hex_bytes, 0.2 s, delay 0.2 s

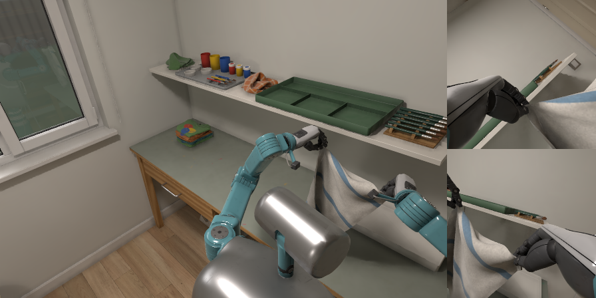R 429 630 705, -13 79 60, 67 -38 64, 0, tips 14 42 124, 22 48 125, 5 49 125. L 285 569 894, 59 73 35, -63 68 -37, 0, tips 15 -46 122, 22 -57 126, 5 -47 121. Base. Camera 1875, -5 52 85, 100 9 0

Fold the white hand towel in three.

7D68507587466BD753FFF80080080080080080080080080085E8668658037E77E9FFF800800800800800800800800800800800800
